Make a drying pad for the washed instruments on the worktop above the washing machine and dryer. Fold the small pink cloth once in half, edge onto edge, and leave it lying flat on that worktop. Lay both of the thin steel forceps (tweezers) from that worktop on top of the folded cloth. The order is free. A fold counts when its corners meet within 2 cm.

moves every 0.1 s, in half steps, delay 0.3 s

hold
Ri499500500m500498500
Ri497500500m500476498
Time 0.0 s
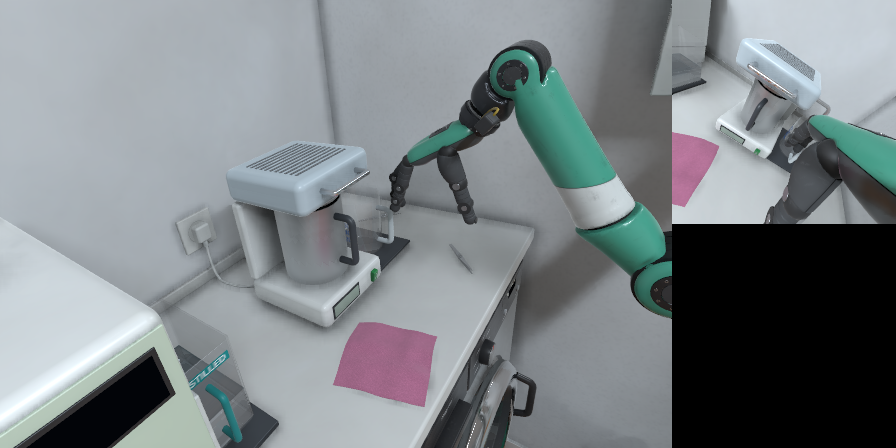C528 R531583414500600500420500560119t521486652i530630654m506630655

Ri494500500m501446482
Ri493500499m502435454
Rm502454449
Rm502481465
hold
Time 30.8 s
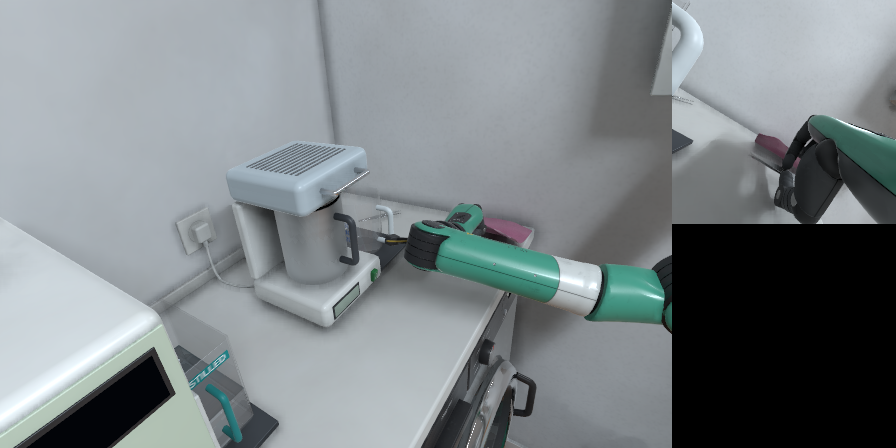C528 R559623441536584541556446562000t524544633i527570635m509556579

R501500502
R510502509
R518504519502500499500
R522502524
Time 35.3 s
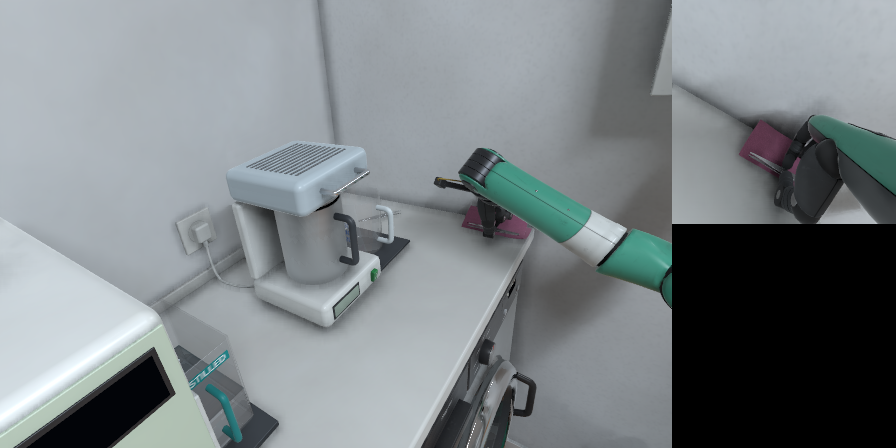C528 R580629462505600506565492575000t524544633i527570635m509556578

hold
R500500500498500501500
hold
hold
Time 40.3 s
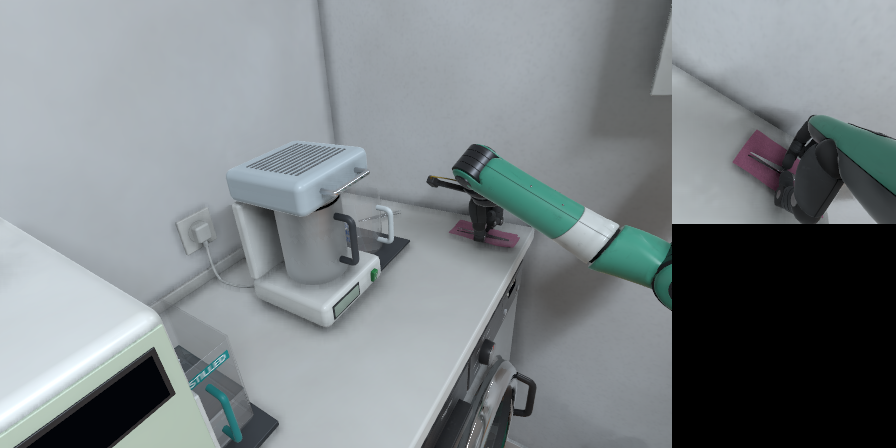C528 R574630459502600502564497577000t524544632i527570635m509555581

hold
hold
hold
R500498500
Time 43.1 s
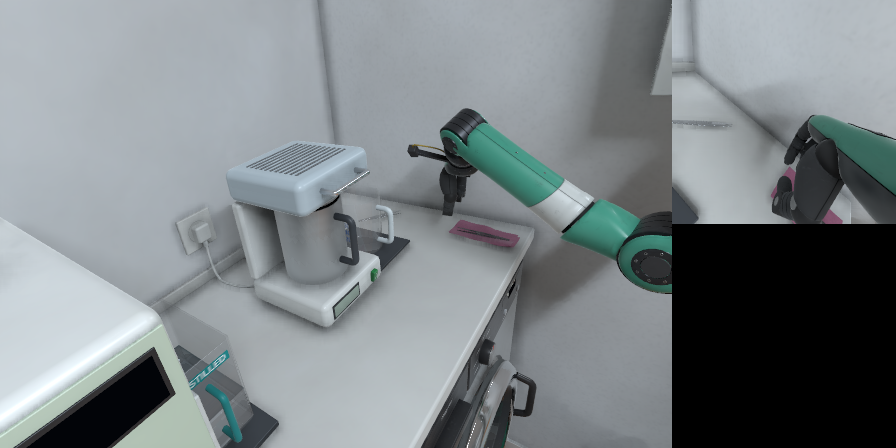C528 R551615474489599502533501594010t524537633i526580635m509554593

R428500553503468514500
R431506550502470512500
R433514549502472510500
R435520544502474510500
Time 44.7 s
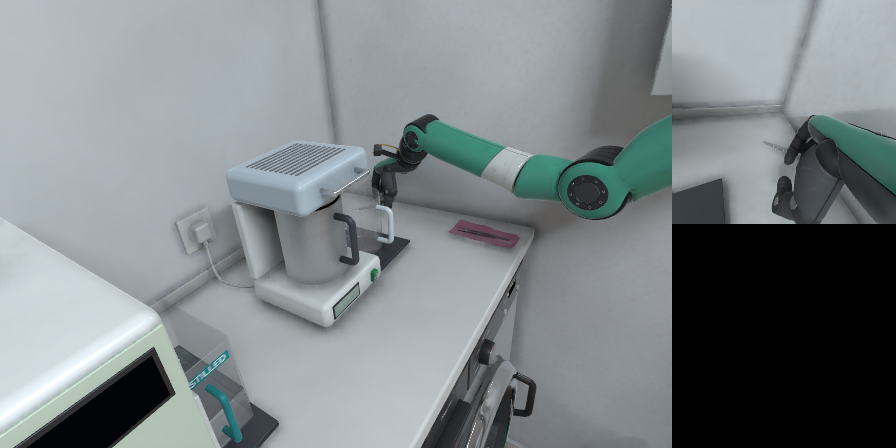C528 R514620500475597496482500598010t524537633i526580635m509554593

R492508529503500497500i499506500
R490508531504500499500
R490508531506500498500
R490508531506500498500
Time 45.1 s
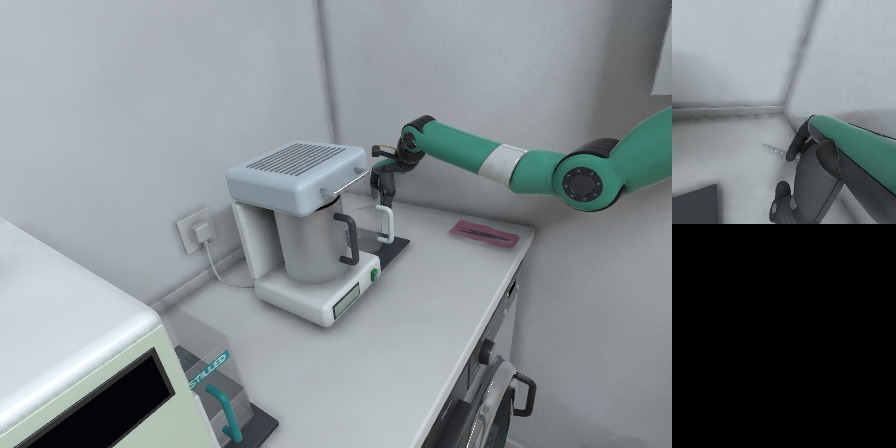C528 R513621503476597496481499598023t524528634i525589635m509554593

R490508531504500499500
R493506526504500499500
R494504519504500499500
hold
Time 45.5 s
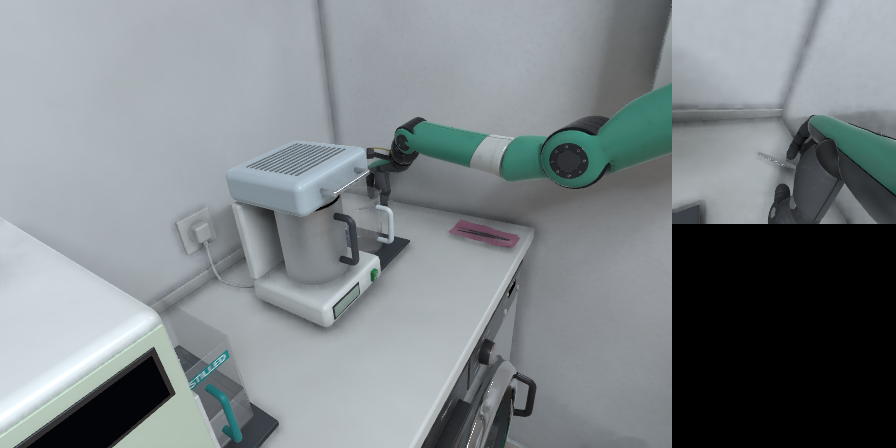C528 R511624510478597499481497598027t524526633i525591635m509554593

hold
hold
hold
R501510502501500502500
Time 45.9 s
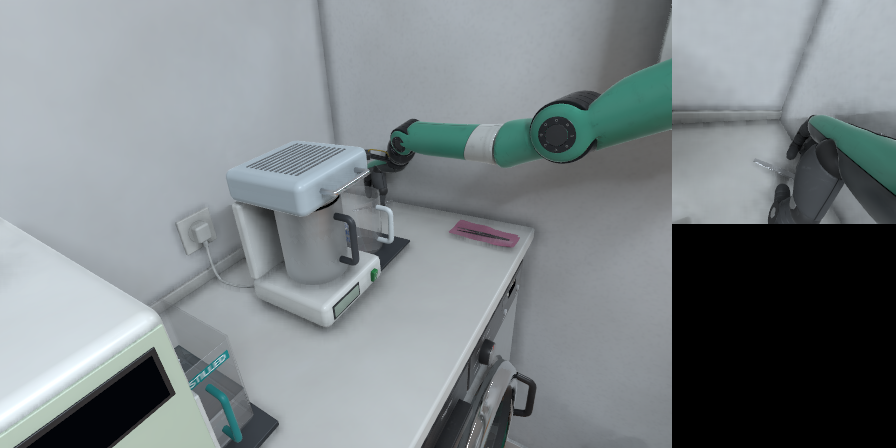C528 R510625515479598500480495598027t524526633i525591635m509554593

R499520503499500503500
R501520502499500503500
R501516502
R501516502
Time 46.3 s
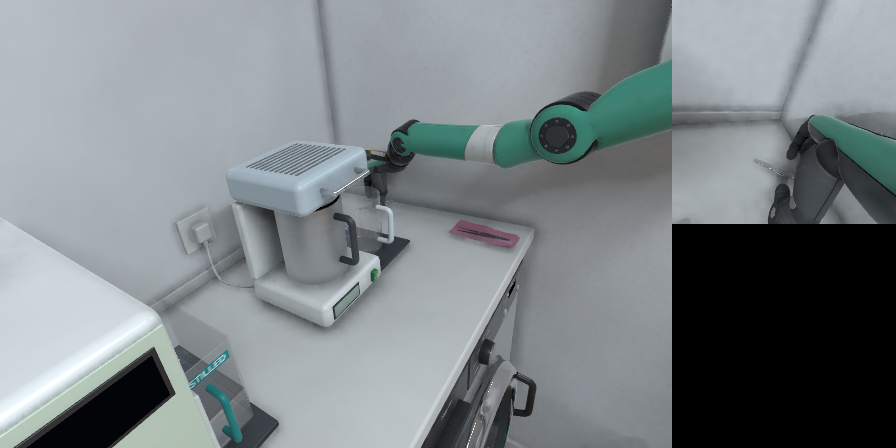C528 R510626515478598501480495598027t524526633i525591635m509554593

R498510501
R500506500
hold
hold
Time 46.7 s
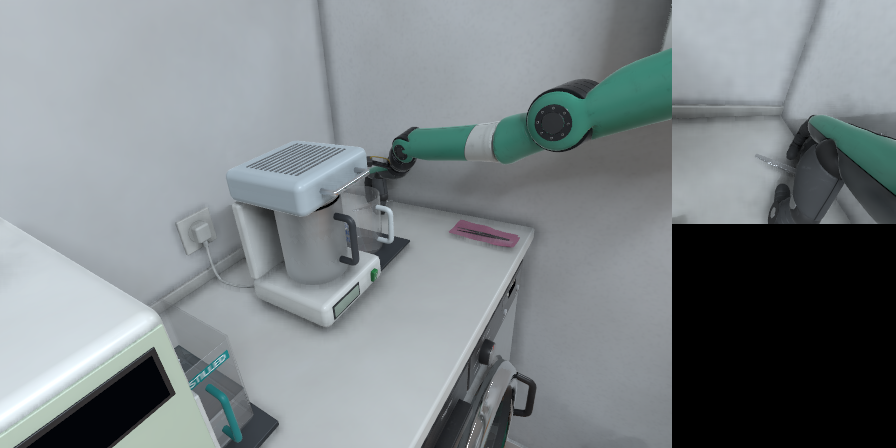C528 R510630515477597500480495598027t524526633i525591635m509554593

Rt500503500i500497500
Rt500505500i500495500
Ri501495500
Ri501495500
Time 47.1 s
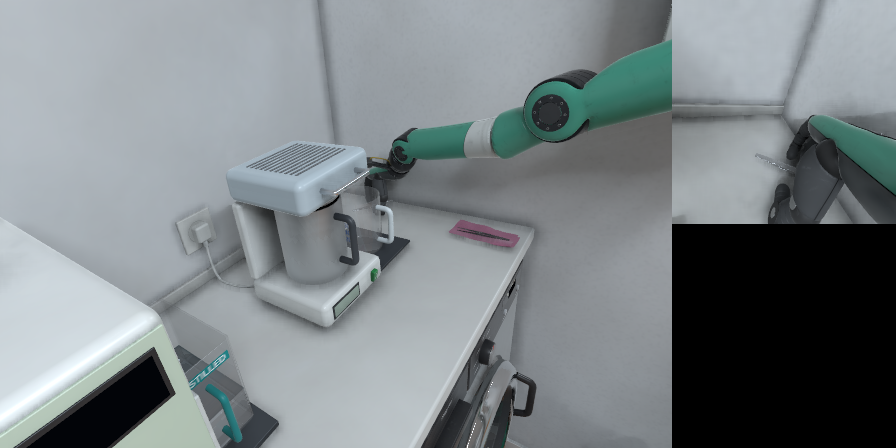C528 R510630515477597500480495598026t524526633i525591635m509554593

Rt500502500i501495500
Rt500502500i500495500
Rt500503500i500495500
Rt500503500i501495500
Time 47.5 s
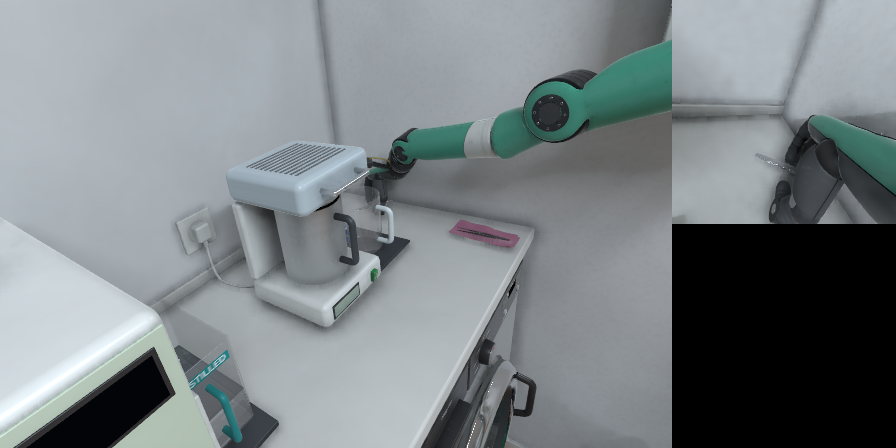C528 R510630515477597500480495598019t524530633i526584635m509554593

Rt500504501i501495500
Rt500504501i501495500
Ri500495500
Rt499504500i500495500
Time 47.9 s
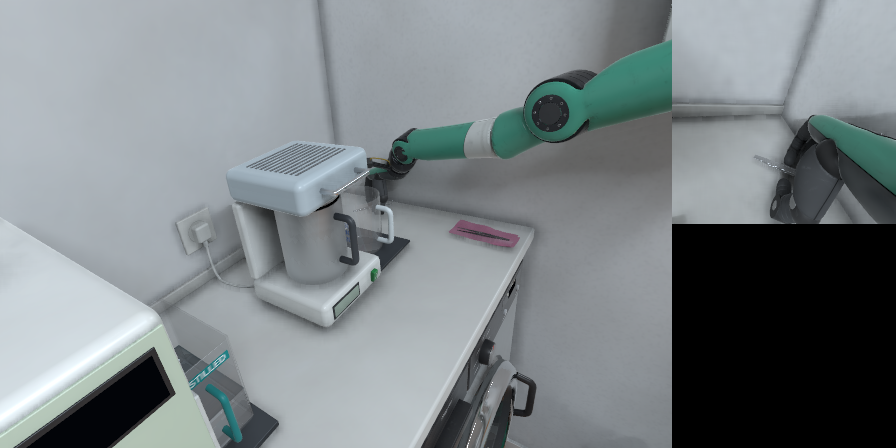C528 R510630515477597500481495598012t524534633i527577635m509554593

Rt499504500i500495500
Rt500504500i501495500
Rt500504500i501495500
Rt500504500i501496500
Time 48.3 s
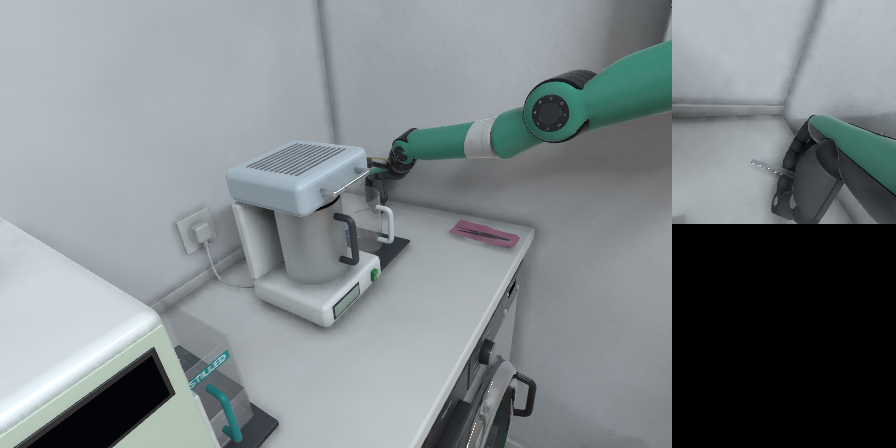C528 R510630515477597500481495598004t524538633i527571635m509554593

Rt500501500i500499500
Rt500501499i500499499m500500499
Rt500503499i500497498m500499496
hold
R501502497t500504499i501496498m500500496
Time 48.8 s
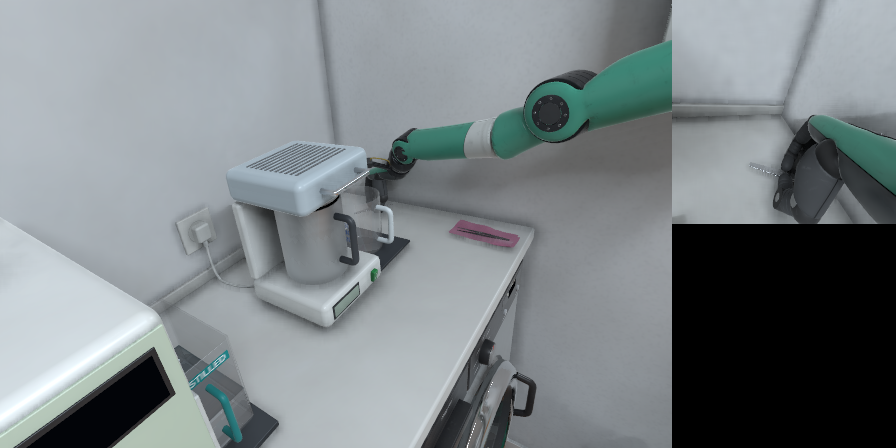C528 R510630515477597500481495598000t524541633i528567636m509554593

Rm500500496
Rm500500496
Rm500500496
hold
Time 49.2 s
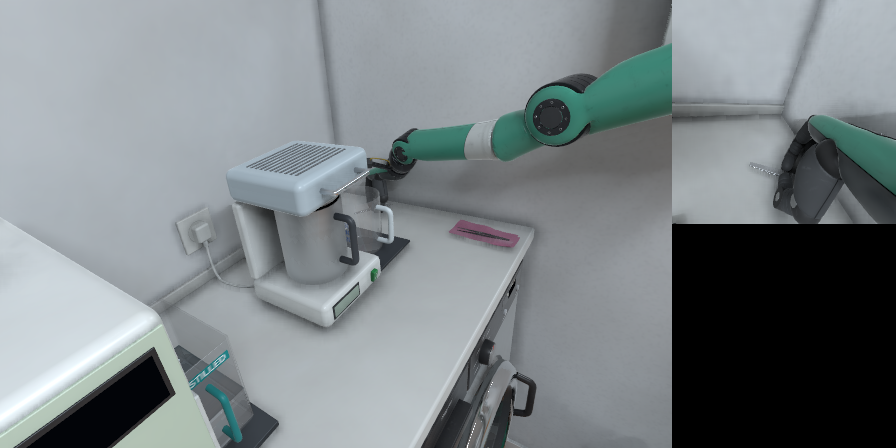C528 R510630515477597500481495598000t524542633i528567635m509554588

Rm500500497
R501504497
Rm500501498
hold
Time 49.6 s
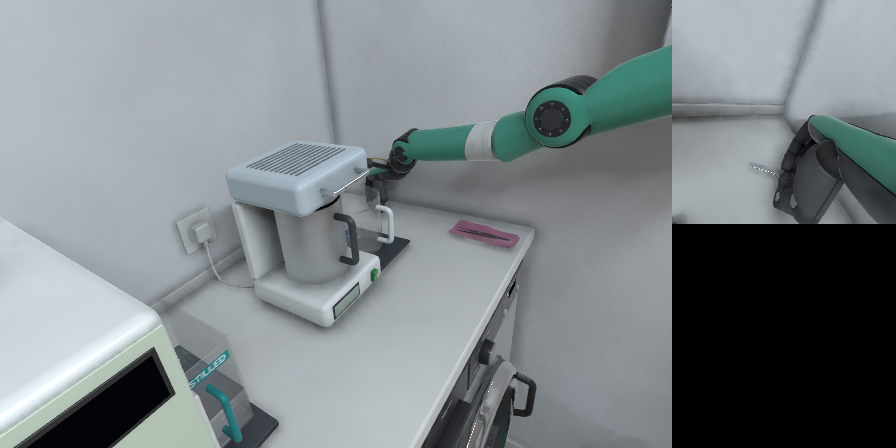C528 R510630515477597500481495598000t524542633i528567635m509554584

hold
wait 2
R501496497t501505498i501494497
R501490497t501506498i501493497m500501499
R499484498m500501498
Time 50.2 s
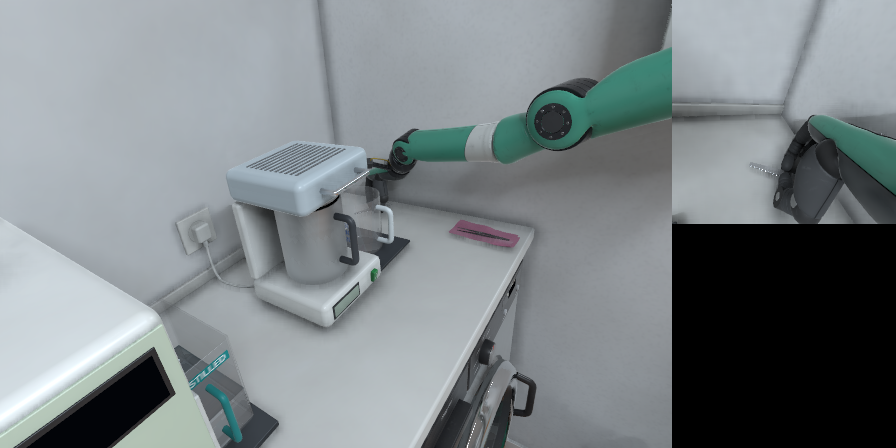C528 R510630515477597500481495598000t524542633i528567635m509555581

R501480497t500504499i500495498
R510480486500506500500t500503499i500496498
R521478475500512500500m500500501
R531472463500516500500
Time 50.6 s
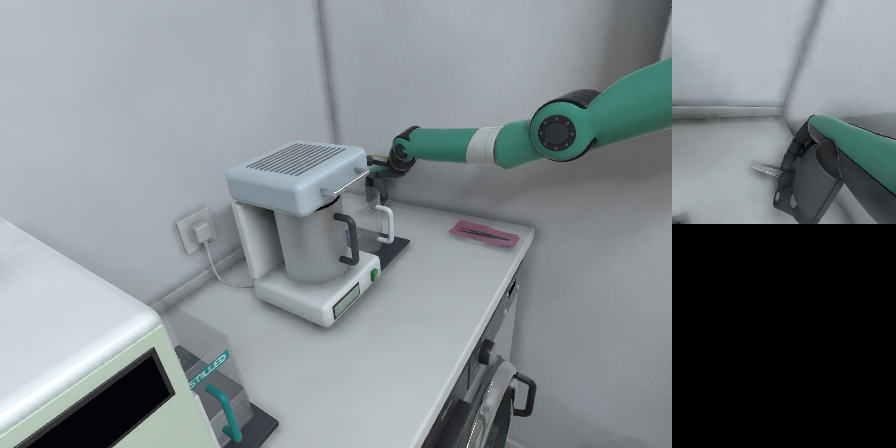C528 R510628514477597500480495598000t524542633i528566636m509556580

R540466453500522500500t501505498i501495497
R550470445500526500500t501506498i501494497m500500499
R560478443498530501500i501494496
R569488444497534499500t501507497i501493496
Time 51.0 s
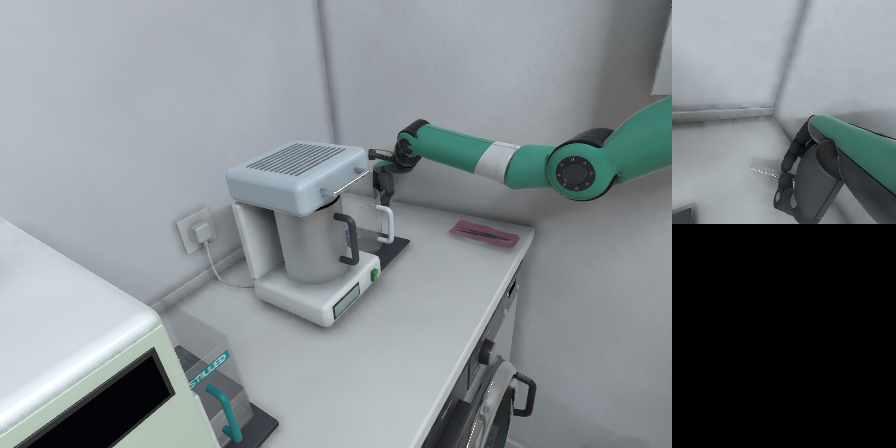C528 R516622508477597503491495599000t524542633i528566636m509556580

R573496445497536497500m500500499
R574500446497536497500
R576500448497536499500
R576500448497536499500
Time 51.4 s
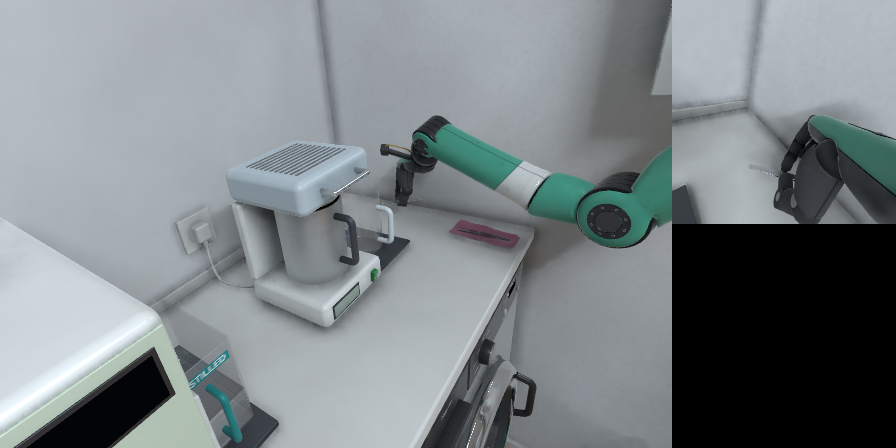C528 R532618494477597509518495598000t524542633i528566636m509556579

R576500446497536497500
R574500446497536497500
R575502448497534499500
R572506452497532499500
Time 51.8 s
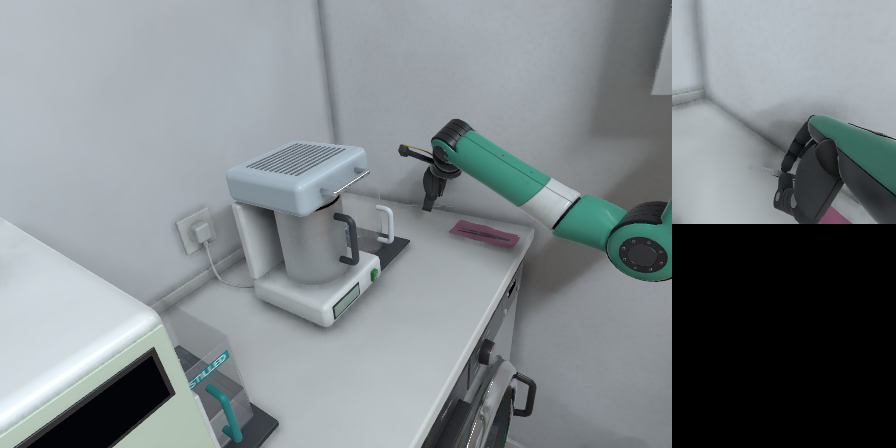C528 R549618482480597514544496590000t524542633i528566636m509556579

R565512456497528497500
R559516463497522497500
R556520468497518499500
R548518473497516499500
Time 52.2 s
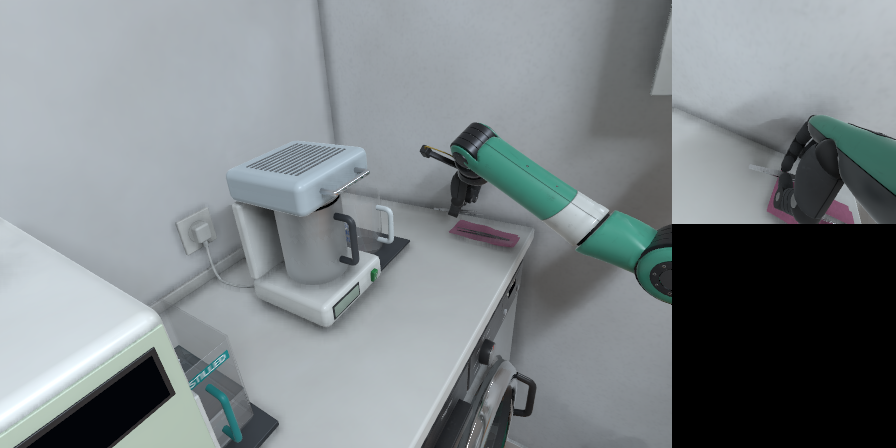C528 R563618473483597517562497578000t524542633i528566636m509556579

R533516481497512499500
R517508489
R507502497t501505498i501494497
Rt501503499i501496498
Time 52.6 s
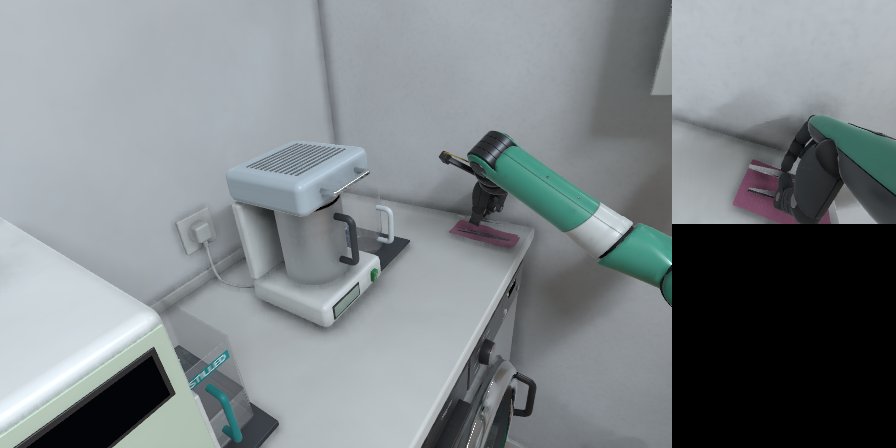C528 R574622466485597518572498569000t524542633i528566636m509556579

Rm500500501
Rm500500502
R499508498500504500500
R499518498500506500500
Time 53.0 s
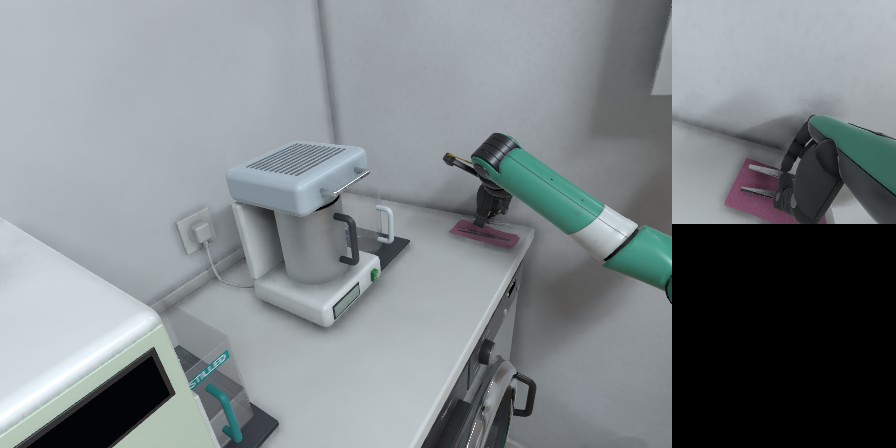C528 R576623465486597518573498568000t524541634i528566636m509556579

R500522500500504500500
R500518500500504500500
R500514500
R500512500
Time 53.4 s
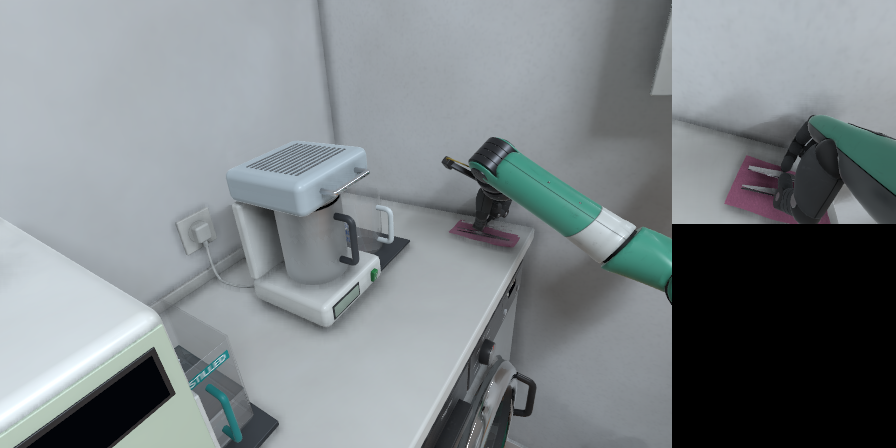C528 R576626465486597518575498566000t524541634i528566636m509556581

hold
R500504500t501504499m500499501
hold
hold
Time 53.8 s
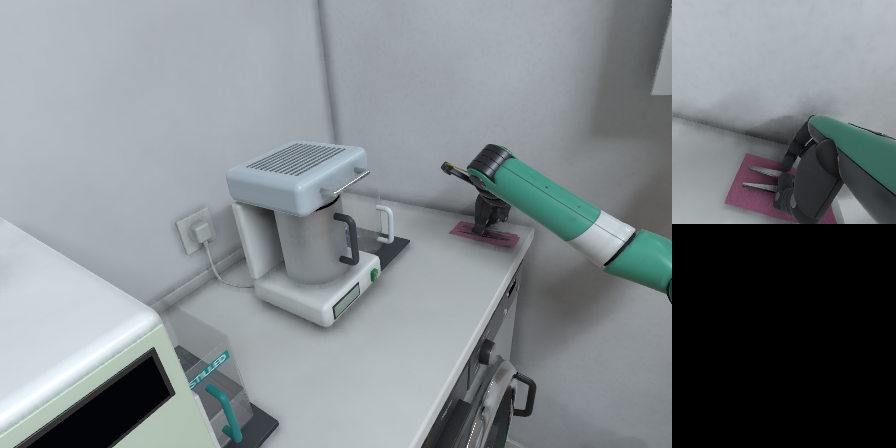C528 R576628465486597518576498565000t524542633i528566636m509556581

Rt500503499i500497498
Rt500501499i500499499
Rt500499500i500501500
Ri500501500
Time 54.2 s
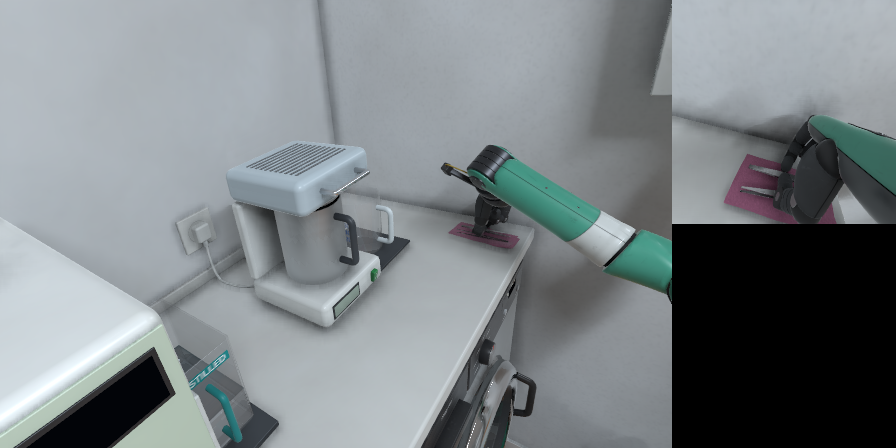C528 R576629465486597518576498565000t524542634i528566636m509555581

Rt500498500i500502500
Rt500497500i500503500
Rt500494500i500505500
Rt500491502i499510500m500499505
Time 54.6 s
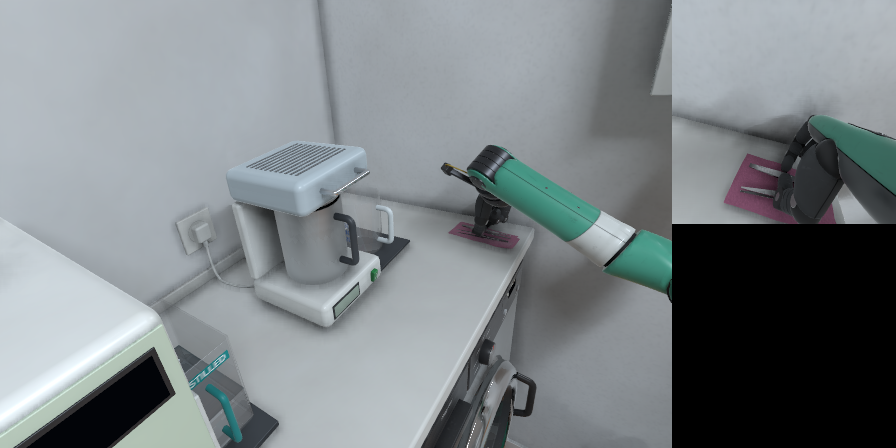C528 R576629465486597518576498565000t524541633i528567636m509555581

Rt500492501m500500507
Rt500495500m500500508
Rm500500506
Rt500499499
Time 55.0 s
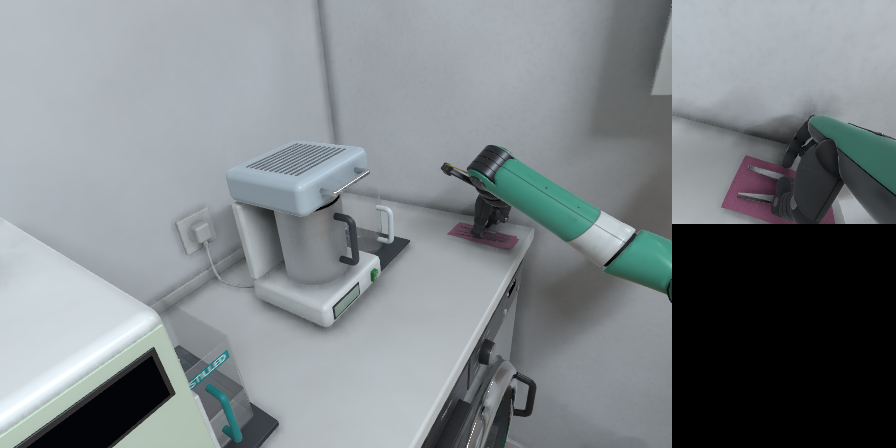C528 R576629465486597518576498565010t524534634i527575636m509554585

Rt499500499m500500502
Rt499501499
R500498500t500502500i500500499
Rt500502500
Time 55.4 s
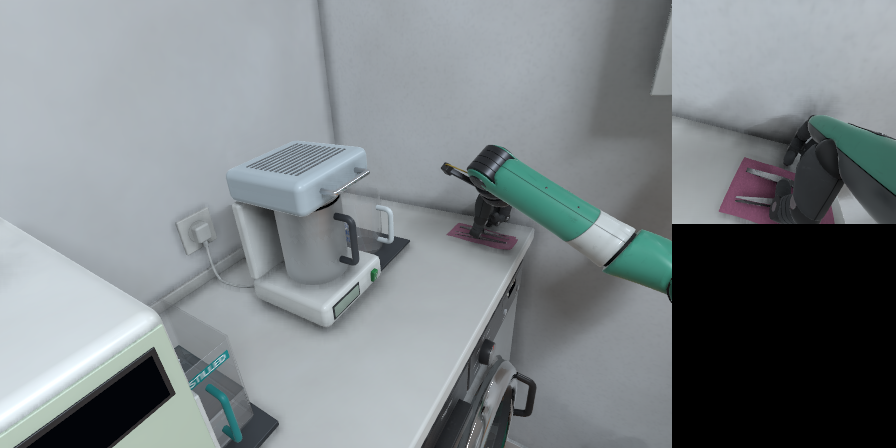C528 R576629465486597518576498565014t524531633i527578636m509554592

Rt500502501
R500492500t500503500
R500484500t500503500
R499478498500498500500t500504500
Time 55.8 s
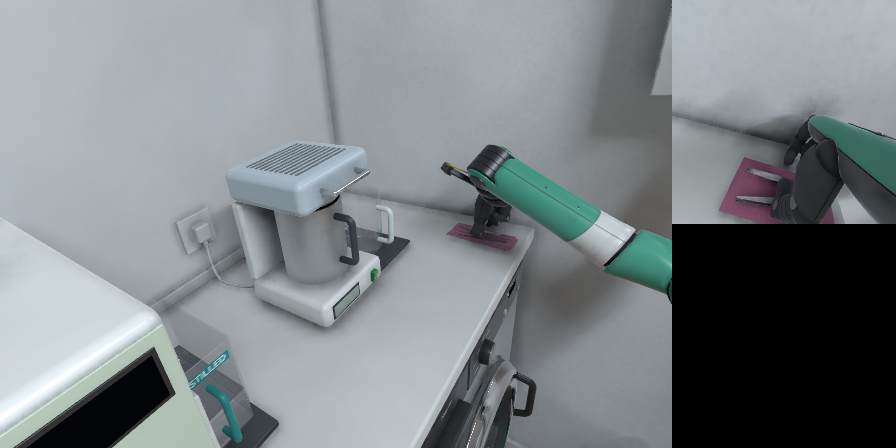C528 R576629465486597518576498565012t524533633i527578635m509554592

R503474497
R508462488500492500500
R514448480500484500500
R524438472500478500500
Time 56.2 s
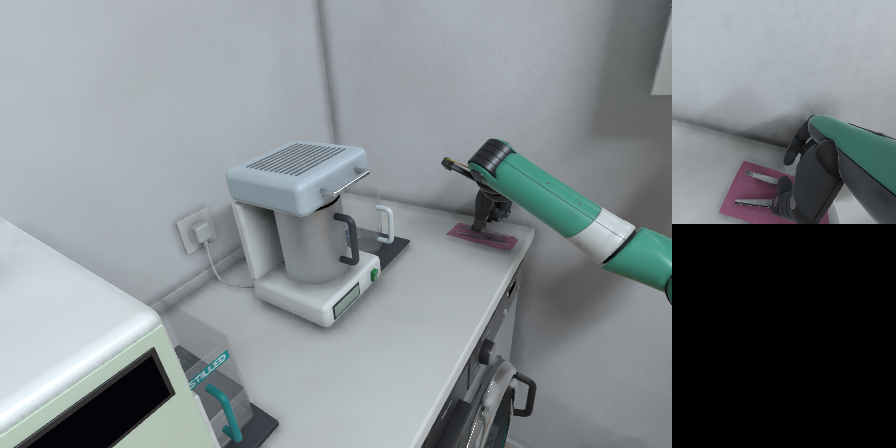C528 R576624465486597518575498566008t524538633i527578635m509554592

R530434465500472500500
R536434461500468500500
R540438459500468500500
R534452466497474499500
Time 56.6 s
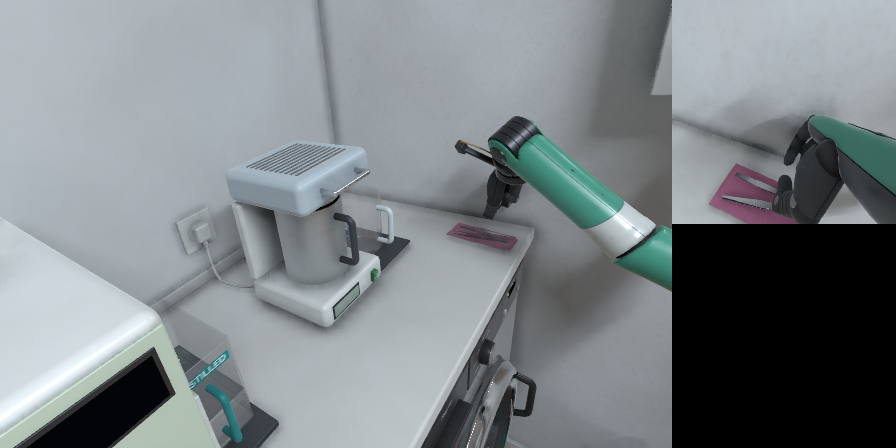C528 R581611458483597516563498578007t524538633i527578635m509554592

R523468476497484499500
R511484489500492500500
R503496497500496500500
hold
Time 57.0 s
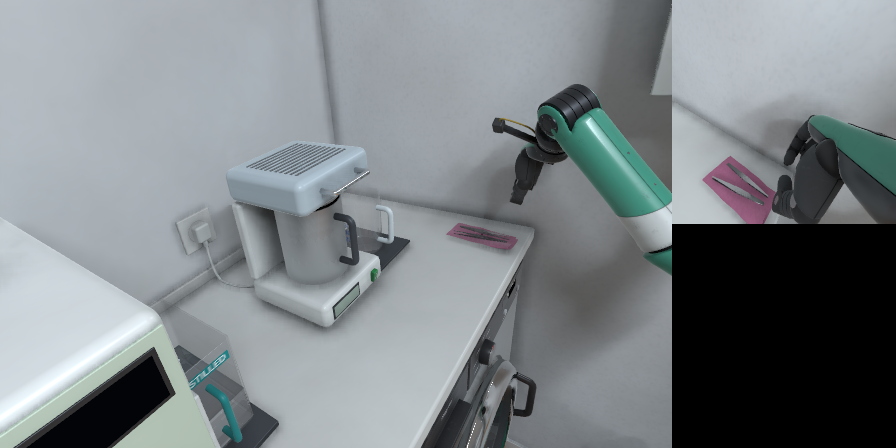C528 R588601451481597513548498588007t524538633i527578635m509554592

R501500502
hold
R500500500
hold
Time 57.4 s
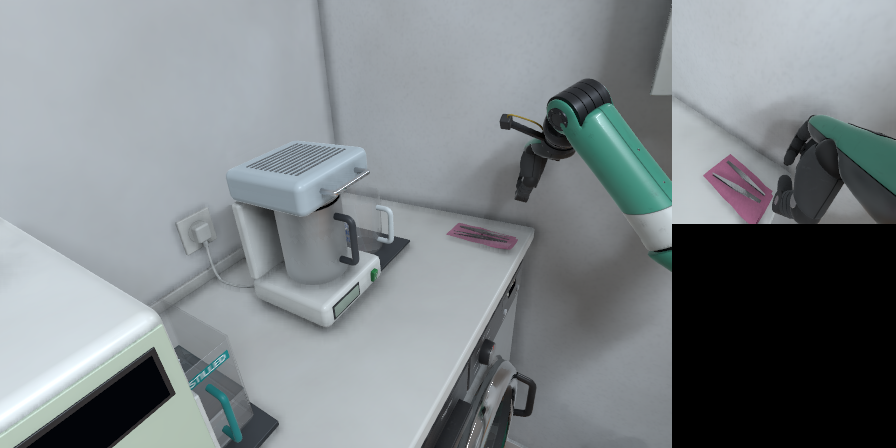C528 R588600450480597512545498589007t524538633i527578635m509554592

hold
hold
hold
hold
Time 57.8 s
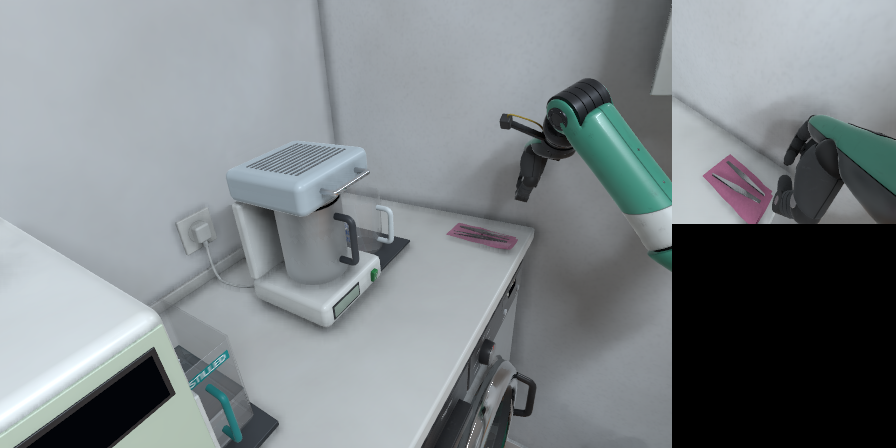C528 R588599450480597512545498589007t524538633i527578635m509554592

hold
hold
hold
hold
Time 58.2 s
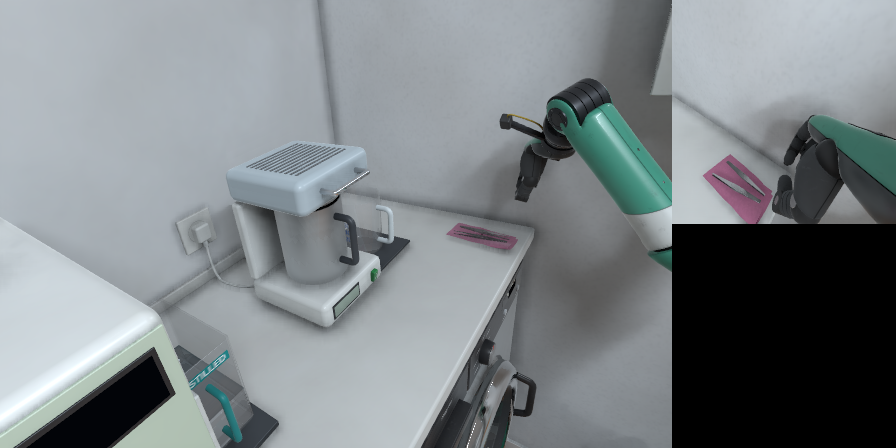C528 R588600450480597512545498589007t524538633i527578635m509554592

done
